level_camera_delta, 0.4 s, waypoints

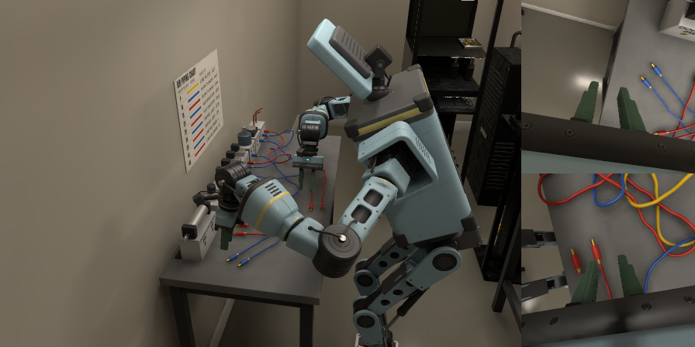R 139 838 1407, -11 91 -41, -97 0 25, 28. L -123 729 948, -16 99 4, 21 0 98, 28. Base. Camera 916, -2 48 88, 100 4 0

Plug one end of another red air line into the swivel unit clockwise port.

R516522475499485499500 L500500500 B500500500
